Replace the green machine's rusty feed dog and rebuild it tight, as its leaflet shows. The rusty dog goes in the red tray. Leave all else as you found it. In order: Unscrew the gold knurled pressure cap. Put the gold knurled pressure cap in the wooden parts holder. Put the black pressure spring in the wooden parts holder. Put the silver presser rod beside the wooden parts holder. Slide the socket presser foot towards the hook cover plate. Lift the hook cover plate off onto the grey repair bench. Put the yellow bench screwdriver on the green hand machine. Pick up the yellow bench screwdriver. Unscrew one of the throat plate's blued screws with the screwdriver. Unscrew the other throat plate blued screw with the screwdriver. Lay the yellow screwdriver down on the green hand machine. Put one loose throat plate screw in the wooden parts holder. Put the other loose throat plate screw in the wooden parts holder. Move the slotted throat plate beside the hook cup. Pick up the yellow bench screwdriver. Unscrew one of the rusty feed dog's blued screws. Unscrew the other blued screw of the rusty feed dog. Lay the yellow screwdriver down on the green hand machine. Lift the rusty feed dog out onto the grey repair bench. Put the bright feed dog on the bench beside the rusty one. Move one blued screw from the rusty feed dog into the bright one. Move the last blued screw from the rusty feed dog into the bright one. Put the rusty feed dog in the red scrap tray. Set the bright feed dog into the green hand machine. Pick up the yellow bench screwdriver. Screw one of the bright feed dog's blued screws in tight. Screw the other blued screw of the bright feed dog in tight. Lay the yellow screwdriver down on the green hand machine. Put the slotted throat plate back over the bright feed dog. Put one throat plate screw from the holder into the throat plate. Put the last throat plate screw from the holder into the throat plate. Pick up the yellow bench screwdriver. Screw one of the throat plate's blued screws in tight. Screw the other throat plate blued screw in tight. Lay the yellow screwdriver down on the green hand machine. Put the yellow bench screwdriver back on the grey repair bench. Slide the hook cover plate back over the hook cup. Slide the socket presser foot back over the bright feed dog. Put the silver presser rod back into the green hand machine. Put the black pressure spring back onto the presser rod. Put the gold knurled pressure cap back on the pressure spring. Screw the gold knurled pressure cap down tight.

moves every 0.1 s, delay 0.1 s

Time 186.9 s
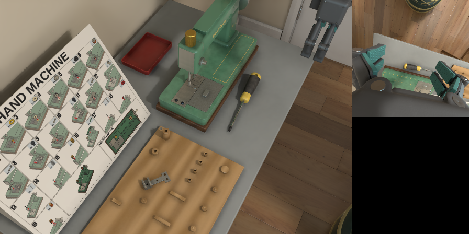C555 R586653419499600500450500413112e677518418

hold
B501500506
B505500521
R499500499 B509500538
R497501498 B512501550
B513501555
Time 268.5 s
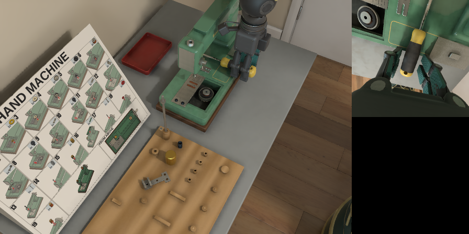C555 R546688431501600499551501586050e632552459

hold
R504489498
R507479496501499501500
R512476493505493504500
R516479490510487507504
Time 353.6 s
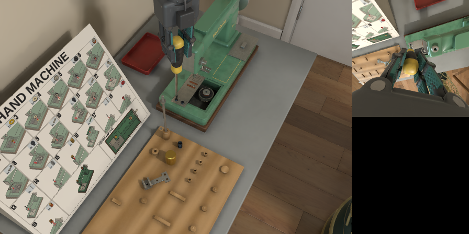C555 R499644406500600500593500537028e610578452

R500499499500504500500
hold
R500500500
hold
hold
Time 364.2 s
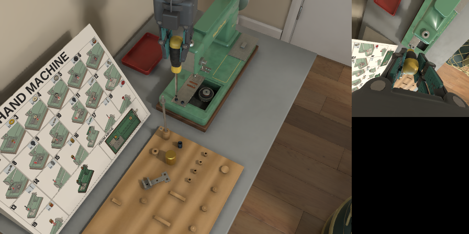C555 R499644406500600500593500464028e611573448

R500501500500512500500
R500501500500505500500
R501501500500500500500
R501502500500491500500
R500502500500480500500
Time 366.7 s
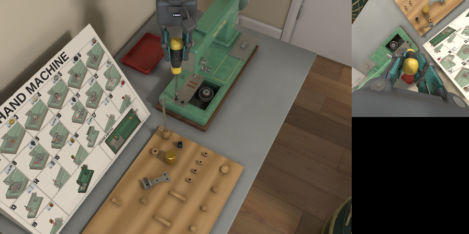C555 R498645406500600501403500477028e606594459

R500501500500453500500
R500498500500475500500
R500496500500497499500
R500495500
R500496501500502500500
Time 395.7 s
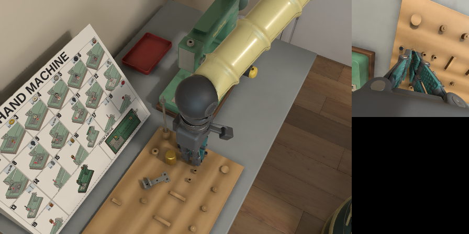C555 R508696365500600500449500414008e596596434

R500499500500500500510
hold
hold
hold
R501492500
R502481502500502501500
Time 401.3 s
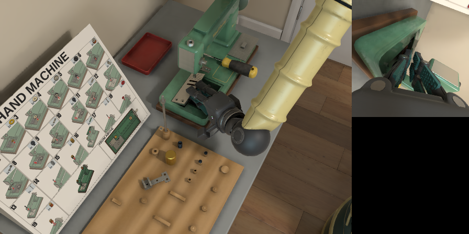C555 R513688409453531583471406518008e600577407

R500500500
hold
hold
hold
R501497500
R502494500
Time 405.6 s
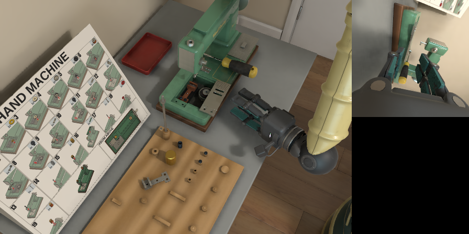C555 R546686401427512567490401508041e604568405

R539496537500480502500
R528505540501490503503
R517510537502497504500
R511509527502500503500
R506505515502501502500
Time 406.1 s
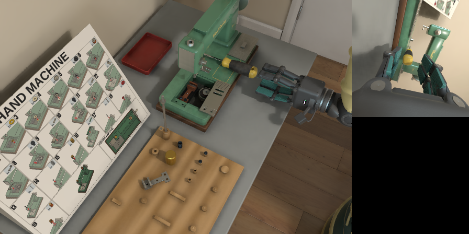C555 R560688420415507551494400504052e606566415

hold
hold
R498500501500500500497
R491500505
R483500509500500500497e501499502
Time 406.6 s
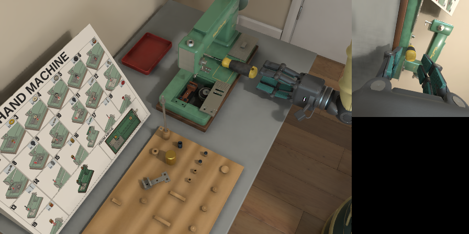C555 R559688422415506552495400503049e605567416

R480501511e501499502
R480501511
R483500511
R486500509
R492500504
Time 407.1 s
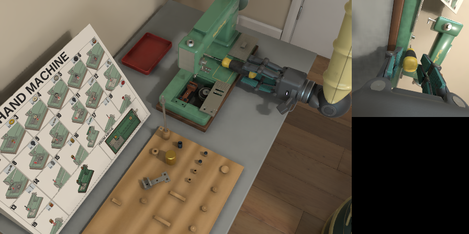C555 R549689428415506552495400503047e606567419

hold
hold
R500500500500500500460
R500500500500500500460
R500500500500500500460
R500499500500500500471
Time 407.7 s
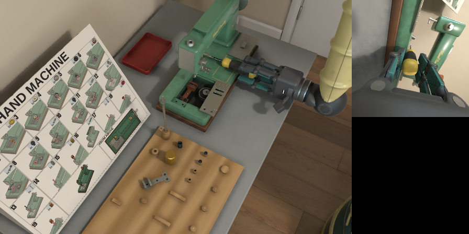C555 R549689429415506552495400503028e606567419

hold
hold
hold
R501500500
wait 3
R500496499
R500491500500500499500
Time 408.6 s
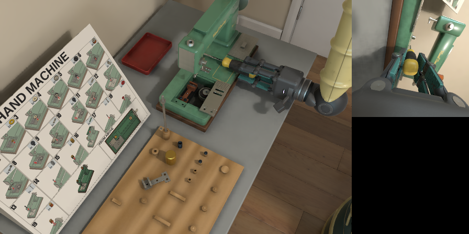C555 R549689429415506552495400503028e606567419

R501482500497500495500
R503475500493500490500
R506467500490499484500e548442518
R507462499489499481500
R508460496488500479500
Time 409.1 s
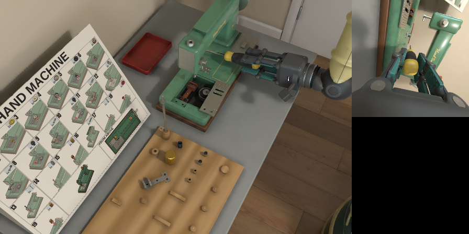C555 R550676429418528550476404514028e626542427

R509461493487500478500e570449529
R510462492487500478500e566459526
R507468493488500481500e552466504
R503474492489501485500
R500477492490502487500e527483491
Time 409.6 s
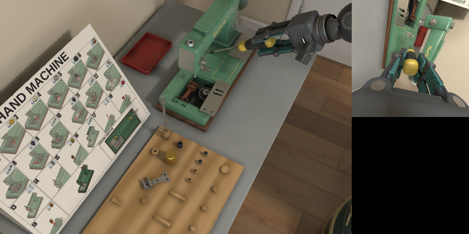C555 R555657425436567539443426535028e657520432

R499478493491503487500e521493513
R492480493489506487500e507510542
R482483491486511486500e490528561
R475485490484514485500e478535556
R469486488482517484500
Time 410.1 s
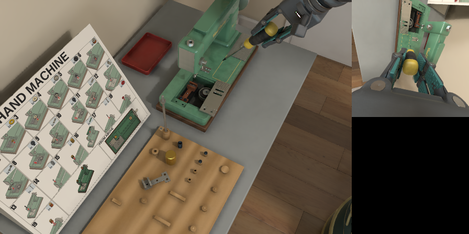C555 R550645420461588527433452557028e658527452

R463484484480520482500
R457487481481523484500e452539508
R453493482485526487500e451537494
R451498482490527491500
R450502481494527495500
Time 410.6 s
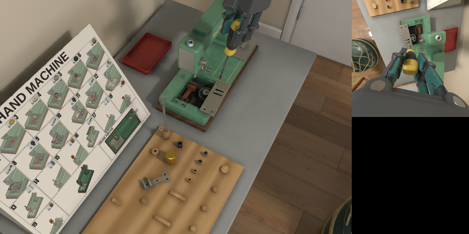C555 R528638411494600505458493591028e633546453

R453507485496526497500
R458511491497523497500
R469513500499518498500
R482514506500512500500
R493509506501506501500
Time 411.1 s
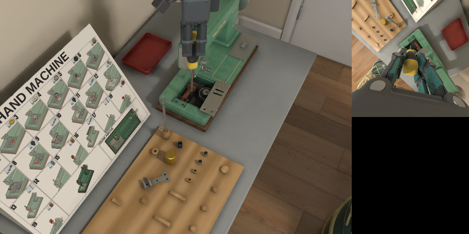C555 R506642407501600499498501600028e617559441

R499503503
hold
hold
R500502500500484500500e499503504
R501503501500468500500
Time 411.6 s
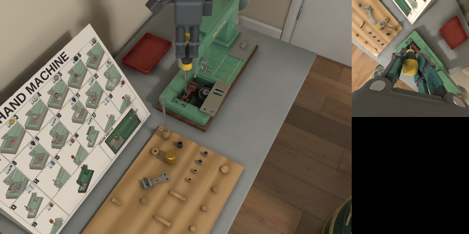C555 R505644408500600500497500600028e617559442

R501504502500463500500
R501504502500464500500
R500504501500465500500
R500503501500469500500e498509508
R501503500500478500500
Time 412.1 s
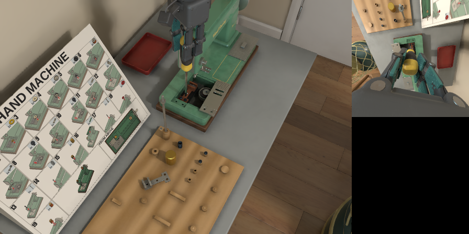C555 R505646409500600500435500576028e615566449

R501501500500488500500
R500500500500495500500
hold
hold
R501499500500500500500
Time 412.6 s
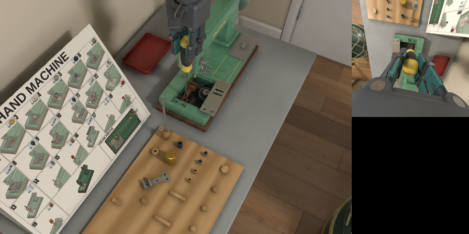C555 R505647409500600500423500564028e615567450

R500499500
R498501499
R497503498
R498503499
R500502500
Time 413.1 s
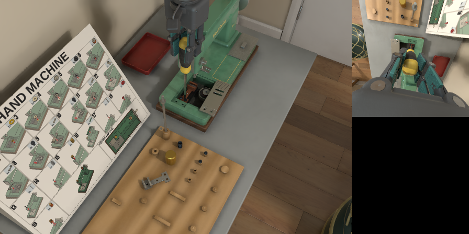C555 R504648408500600500423500564028e614567449

R501502500
R500503500
R500500500
hold
hold
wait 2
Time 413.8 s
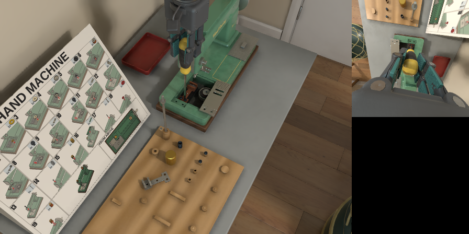C555 R504648409500600500423500564028e614568449

hold
R501499499500501500500
R501498498500502500500
R501499498
R501501499
R500502500500498500500
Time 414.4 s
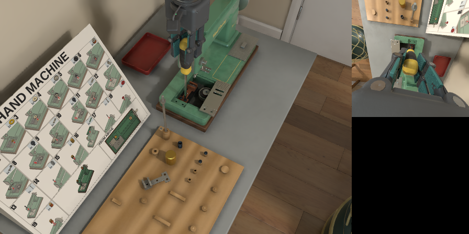C555 R505648408500600500424500565028e615567449

R500501500500495500500
R500501500500492500500
R501501500500491500500
R501501500500490500500
R500501500500487500500
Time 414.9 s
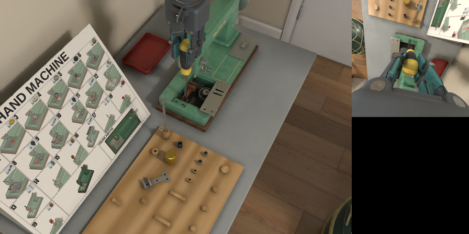C555 R505649408500600500415500553028e614569451

R500501500500479500500
R500501500500470500500
R500501500500463500500
R500501500500461500500e498509507
R500500500500461500500
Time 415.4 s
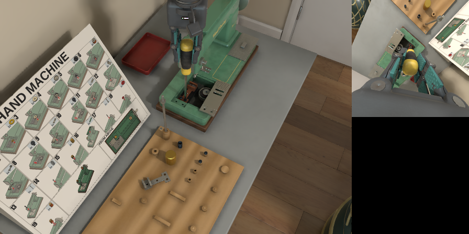C555 R505649408500600501400500498028e614573455

R500500500500464500500
R500498500
R500495499499502500500
R501494498500526500500
R501495499501545500500e503485489
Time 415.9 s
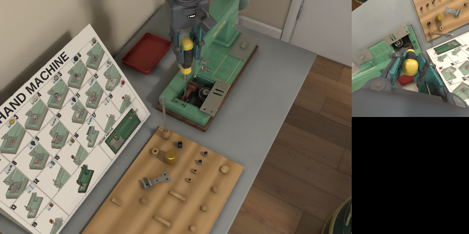C555 R505648408500600500401500484028e614574456

R500497499500552500500e503483486
R500499499500552500500
R500499499500553500500
R500500499500553500500
R500499499500553500500e502485484
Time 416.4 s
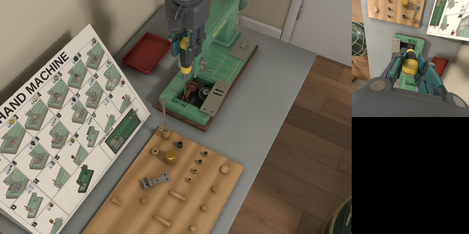C555 R505647408500600500435500576028e615566449

R500499499500553499500
R500499499500553500500
R500500500500553500500e503485481
R500499500500552500500
R500499499501553499500
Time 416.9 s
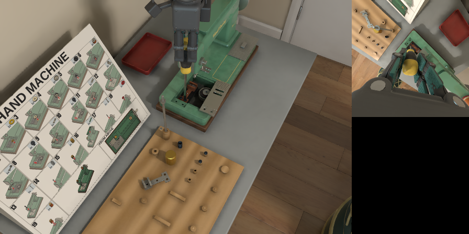C555 R504647408500600499521501598028e616560441

R500500499501552499500e502487476
R500500500500551500500
R500498500500544500500e502496495
R500499500500534500500e500504509
R500501501500522500500e499506511
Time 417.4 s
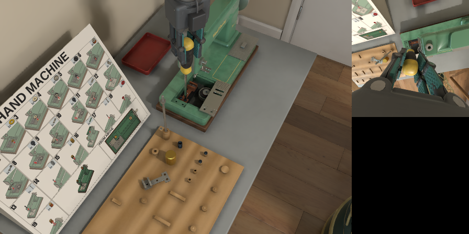C555 R505647408500600500590500543028e617554431

R500500500500512500500e499504508
R501499499500506500500
hold
hold
R500499500
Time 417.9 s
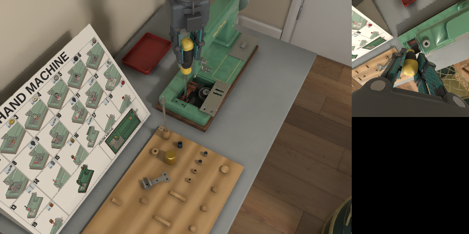C555 R505647408500600499596500527028e617556435

hold
R500500500500502500500e499503503
R499502500500503500500e498505505
R499503501500502500500e498506507
R500502500500499500500e498507510
R501502499500490500500e497512518
